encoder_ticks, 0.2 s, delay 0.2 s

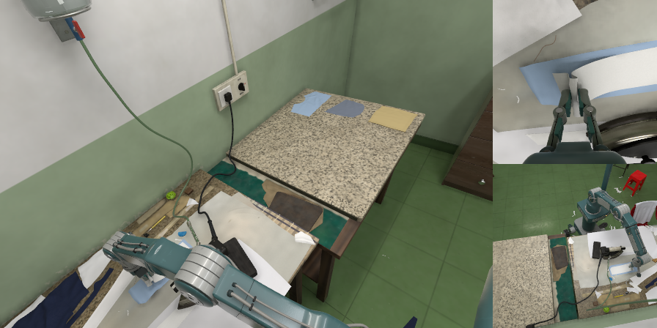R joints 3 62 52 0 66 22, 700 -38 831, 0 0 -100, -43 -90 0, 9. Base. Camera 128 118 1636, 37 -64 -67, -91 -38 -15
2085,2757,2638,2049,2799,2302,9,0,0,2048

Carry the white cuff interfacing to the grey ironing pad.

2078,2773,2633,2048,2789,2296,4,0,0,2048
